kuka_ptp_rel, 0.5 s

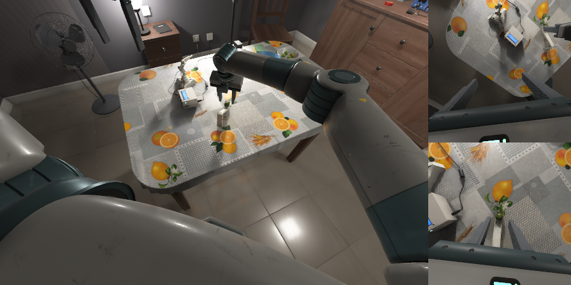R joints 83 -12 -96 57 -110 75 -111, 710 187 72, 30 2 -95, 6 -100 0, 52. L joints -26 125 25 94 121 -83 17, 544 513 353, 0 0 -100, 0 -100 0, 128. Torso joints 655. Camera 122 29 617, 51 19 -84, 36 -93 0

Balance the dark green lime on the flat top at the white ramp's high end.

R: PTP_REL {A1 -1.06, A2 -0.73, A3 -0.47, A4 -2.37, A5 -0.27, A6 -1.09, A7 -1.30}
R: GRIP(45.5)
L: PTP_REL {A1 -0.07, A2 0.02, A3 0.02, A4 -0.08, A5 0.02, A6 0.00, A7 -0.06}
